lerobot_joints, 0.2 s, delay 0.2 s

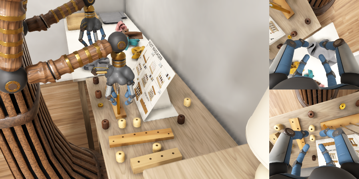R joints 9 -22 -22 124 -8 -103 -22, 355 -128 166, 0 1 -100, 85 52 0, 58, tips 0 -39 179, 39 0 179, 0 39 179, -39 0 179. L joints -10 -27 32 131 15 -108 -3, 306 406 214, 0 0 -100, -98 -21 0, 59, tips 0 39 179, 39 0 179, 0 -39 179, -39 0 179. Torso joints 627. Base. Camera 176 -1028 836, 22 80 -56, 96 -27 -2
{"right_j1.pos": 8.5, "right_j2.pos": -22.2, "right_j3.pos": -21.6, "right_j4.pos": 123.9, "right_j5.pos": -7.7, "right_j6.pos": -103.0, "right_j7.pos": -21.5, "right_grip.pos": 30, "right_thumb_x.pos": 0.0, "right_thumb_y.pos": -39.2, "right_thumb_z.pos": 178.7, "right_index_x.pos": 39.3, "right_index_y.pos": 0.0, "right_index_z.pos": 178.7, "right_middle_x.pos": 0.1, "right_middle_y.pos": 38.8, "right_middle_z.pos": 178.6, "right_ring_x.pos": -39.0, "right_ring_y.pos": -0.1, "right_ring_z.pos": 178.5, "left_j1.pos": -9.7, "left_j2.pos": -26.6, "left_j3.pos": 32.1, "left_j4.pos": 131.4, "left_j5.pos": 14.6, "left_j6.pos": -108.0, "left_j7.pos": -2.7, "left_grip.pos": 30, "left_thumb_x.pos": 0.0, "left_thumb_y.pos": 39.1, "left_thumb_z.pos": 178.8, "left_index_x.pos": 38.7, "left_index_y.pos": 0.0, "left_index_z.pos": 179.0, "left_middle_x.pos": 0.0, "left_middle_y.pos": -39.3, "left_middle_z.pos": 179.0, "left_ring_x.pos": -39.0, "left_ring_y.pos": 0.0, "left_ring_z.pos": 179.0, "t1.pos": 626.7, "forward.pos": 0.0, "left.pos": 0.0, "turn_left.pos": 0.0}

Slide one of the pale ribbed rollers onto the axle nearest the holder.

{"right_j1.pos": 9.5, "right_j2.pos": -23.6, "right_j3.pos": -18.7, "right_j4.pos": 114.4, "right_j5.pos": -7.3, "right_j6.pos": -91.7, "right_j7.pos": -24.8, "right_grip.pos": 30, "right_thumb_x.pos": 0.0, "right_thumb_y.pos": -38.8, "right_thumb_z.pos": 178.7, "right_index_x.pos": 38.9, "right_index_y.pos": 0.0, "right_index_z.pos": 178.7, "right_middle_x.pos": 0.1, "right_middle_y.pos": 38.5, "right_middle_z.pos": 178.9, "right_ring_x.pos": -38.7, "right_ring_y.pos": -0.1, "right_ring_z.pos": 178.6, "left_j1.pos": -9.8, "left_j2.pos": -26.6, "left_j3.pos": 32.1, "left_j4.pos": 131.5, "left_j5.pos": 14.5, "left_j6.pos": -108.1, "left_j7.pos": -2.7, "left_grip.pos": 30, "left_thumb_x.pos": 0.0, "left_thumb_y.pos": 39.0, "left_thumb_z.pos": 179.5, "left_index_x.pos": 38.8, "left_index_y.pos": 0.0, "left_index_z.pos": 179.3, "left_middle_x.pos": 0.0, "left_middle_y.pos": -38.9, "left_middle_z.pos": 178.3, "left_ring_x.pos": -38.7, "left_ring_y.pos": 0.0, "left_ring_z.pos": 178.3, "t1.pos": 626.3, "forward.pos": -0.1, "left.pos": 0.0, "turn_left.pos": 0.0}
